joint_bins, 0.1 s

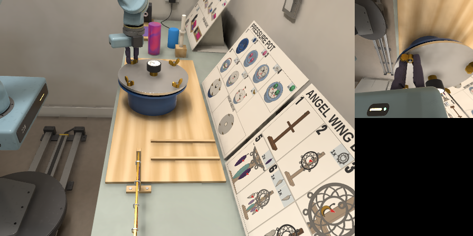R joints -30 28 -19 107 -2 55 59, 520 130 134, 0 0 -100, 94 35 0, 14. Torso joints 447. Base. Camera 565 -737 549, 11 79 -60, 99 -8 8

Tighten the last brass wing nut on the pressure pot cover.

128 128 128 128 128 128 128 0 128 128 128 128
